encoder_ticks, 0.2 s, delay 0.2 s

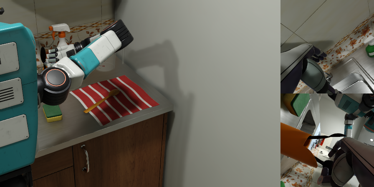R joints -55 113 25 79 17 81 -17, 509 -335 178, 67 70 -27, -69 71 12, 15, tips 17 24 104, 17 72 106, 6 36 86, -9 31 76, -18 31 67. L joints 113 9 -87 87 71 -89 78, 563 -97 309, 0 0 -100, -100 0 0, 93, tips 15 10 122, 21 -103 119, 4 -105 123, -13 -106 119, -28 -102 98. Torso joints 350. Camera -1084 205 1086, 70 -46 -54, -53 -85 3
1421,3331,2334,2944,2245,2972,1852,15,17,24,104,17,72,106,6,36,86,-9,31,76,-18,31,67,3337,2153,1062,3042,2861,1032,2932,93,15,10,122,21,-103,119,4,-105,123,-13,-106,119,-28,-102,98,350

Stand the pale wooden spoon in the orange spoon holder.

1461,3308,2317,2876,2221,3056,1899,15,17,24,104,17,71,105,6,36,86,-9,31,78,-18,33,71,3337,2154,1062,3044,2861,1031,2933,93,15,10,122,21,-103,119,4,-105,123,-13,-106,119,-28,-102,98,350
